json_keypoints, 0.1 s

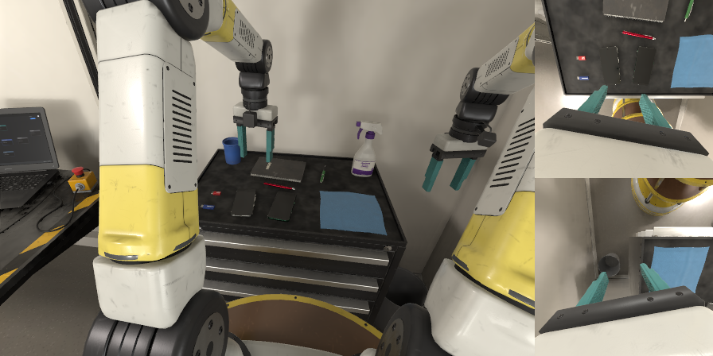R 593 -373 169, 0 0 -100, -23 97 0, 70. L 607 141 216, 0 0 -100, -23 -97 0, 70. Camera -47 12 572, 83 12 -55, 15 -99 0
{"right": {"points": [593.4, -372.5, 288.7, 603.1, -416.3, 168.7, 582.6, -328.8, 168.7]}, "left": {"points": [607.1, 140.6, 336.5, 596.4, 97.2, 216.4, 616.9, 184.6, 216.6]}}

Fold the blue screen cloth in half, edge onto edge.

{"right": {"points": [588.7, -354.8, 279.8, 598.8, -377.6, 159.8, 579.5, -331.6, 159.9]}, "left": {"points": [602.3, 111.7, 322.9, 592.2, 89.3, 202.8, 611.4, 135.1, 202.9]}}
